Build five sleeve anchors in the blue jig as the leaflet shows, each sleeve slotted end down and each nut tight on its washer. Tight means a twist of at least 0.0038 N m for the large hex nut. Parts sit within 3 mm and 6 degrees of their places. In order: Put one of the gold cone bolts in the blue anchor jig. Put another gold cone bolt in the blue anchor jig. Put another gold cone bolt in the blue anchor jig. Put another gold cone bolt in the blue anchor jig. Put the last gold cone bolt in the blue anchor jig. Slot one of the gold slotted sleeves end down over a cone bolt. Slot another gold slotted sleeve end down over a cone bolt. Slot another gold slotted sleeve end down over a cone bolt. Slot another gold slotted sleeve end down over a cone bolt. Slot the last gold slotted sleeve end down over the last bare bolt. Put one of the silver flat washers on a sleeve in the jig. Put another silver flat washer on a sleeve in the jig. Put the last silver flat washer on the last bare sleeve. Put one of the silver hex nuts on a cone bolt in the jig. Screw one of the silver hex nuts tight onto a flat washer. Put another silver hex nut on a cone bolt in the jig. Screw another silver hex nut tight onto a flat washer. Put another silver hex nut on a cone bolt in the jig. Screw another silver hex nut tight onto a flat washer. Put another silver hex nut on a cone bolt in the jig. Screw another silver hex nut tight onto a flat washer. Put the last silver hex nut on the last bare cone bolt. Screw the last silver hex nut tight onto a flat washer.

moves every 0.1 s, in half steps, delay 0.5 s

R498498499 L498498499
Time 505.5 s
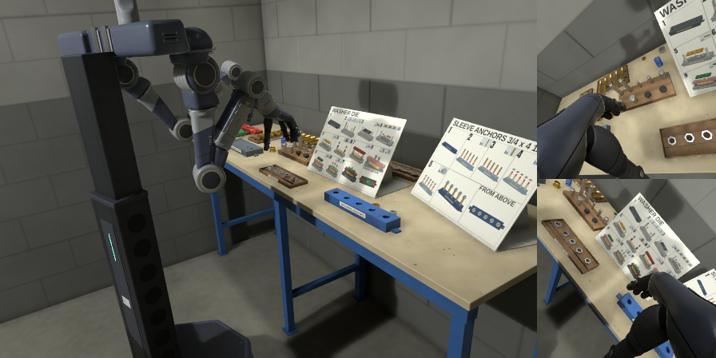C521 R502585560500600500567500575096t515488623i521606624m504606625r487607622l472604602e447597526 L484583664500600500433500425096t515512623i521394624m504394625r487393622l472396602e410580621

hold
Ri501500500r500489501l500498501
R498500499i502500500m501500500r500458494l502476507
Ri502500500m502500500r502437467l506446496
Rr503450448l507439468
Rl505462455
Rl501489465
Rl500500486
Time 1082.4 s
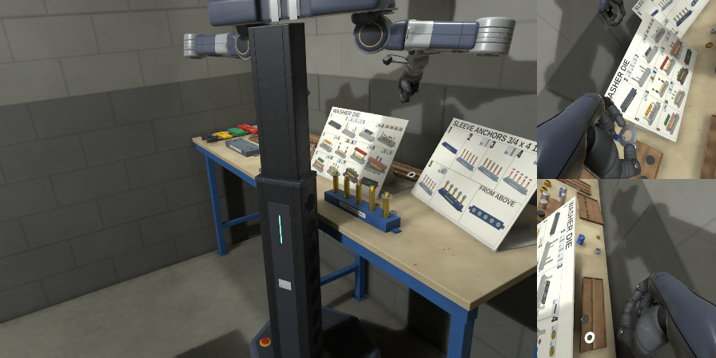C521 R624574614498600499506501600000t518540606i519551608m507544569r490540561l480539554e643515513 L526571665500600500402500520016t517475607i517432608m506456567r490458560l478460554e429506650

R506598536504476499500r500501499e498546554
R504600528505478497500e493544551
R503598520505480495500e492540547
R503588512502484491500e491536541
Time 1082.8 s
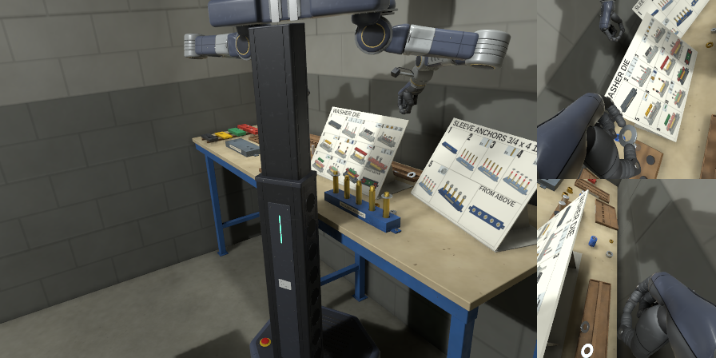C521 R627587623493600498489501599000t518540606i519551608m507544565r490541558l479540553e646524522 L526571665500600500402500520016t517475607i517432608m506456567r490458560l478460554e429507650

R502576508502486491500e490532535
R500560502503488493500e490524527
R500542500501492494500
R500522498501496496500
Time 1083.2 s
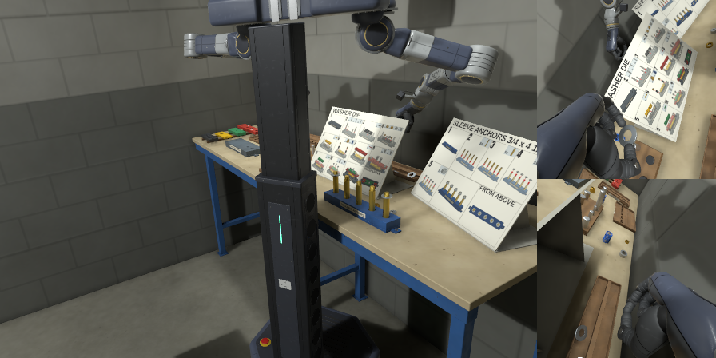C521 R628609632493600499471499596000t518540606i519551608m507545565r490542557l479541552e645534534 L526571665500600500402500520016t517475607i517432608m506456567r490458560l478460554e429506650

R500508498
Re503496505
hold
hold
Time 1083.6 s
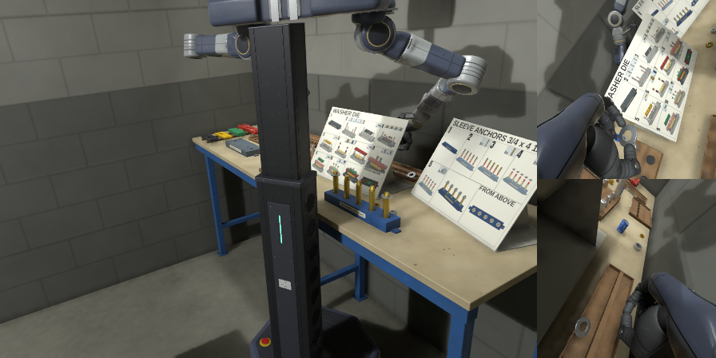C521 R629627634498600500460500592000t518540606i519551608m507545565r490542557l479541552e643541542 L526571665500600500402500520016t517475607i517432608m506456567r490458560l478460554e429506650

R498500499
R493504497500498500500t500502498i500499498m500500502r500499502l500500502
R490510494500496500500t500497499i499505499m500499505r500499504l501499504
R488516494499494502500t500497500i499505500m499499508l501498506
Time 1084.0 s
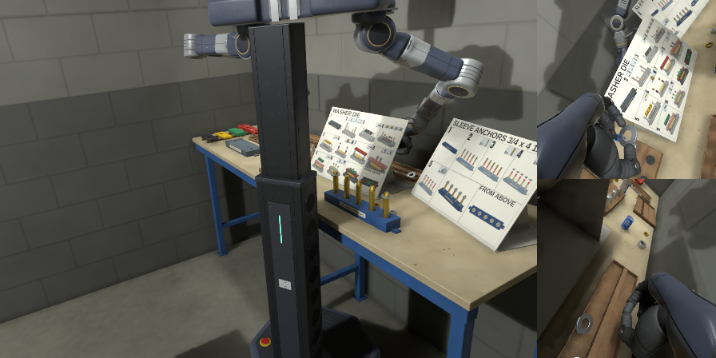C521 R629630634500600500458500591000t518540606i519551608m507545565r490542557l479541552e643543543 L526571665500600500402500520016t517475607i517432608m506456567r490458560l478460554e429506650

R484522493499492502500t500489501i498513501r500497504
R480524494499492502500t500496501i499505501m500500505r500498504l500499504
R482526494499492502500t500490501i499510500m500500502l500500502
R484526492500492502500t500496500i500504499
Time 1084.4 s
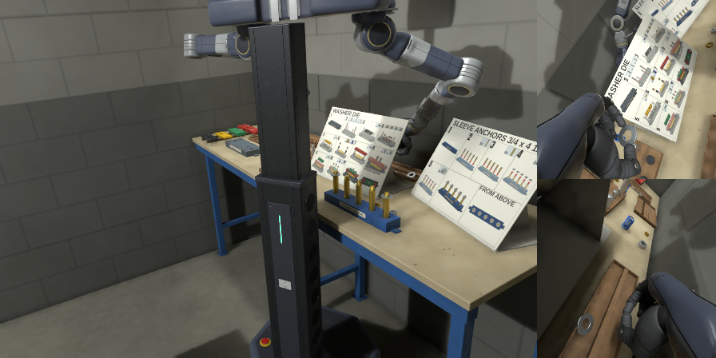C521 R629631634500600500457500590000t517540606i519552608m507545566r490542559l479541553e642543543 L526571665500600500402500520016t517475607i517432608m506456567r490458560l478460554e429506650

R482522492500492502500t499490500i499510500r500501501
R486520493t500497500i500503500
R488518494500498500500t499494500i499506500r500501501
R492514494500498500500
